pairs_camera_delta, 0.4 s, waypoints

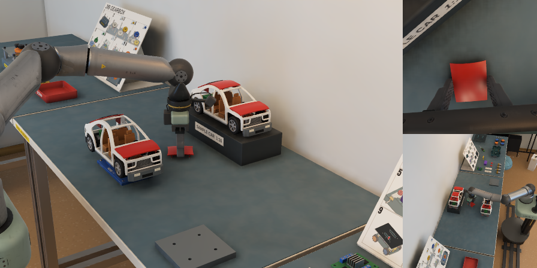R -60 39 1560, 0 92 39, 5 39 -92, 56. Base. Camera 671, 0 -92 -39

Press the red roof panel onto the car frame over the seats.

position x=-6 y=-58 z=-27 rotation rx=+0.1 ry=-0.9 rz=-0.5 grip=-11 | base forward=+0 left=+0 turn_left=+0.0
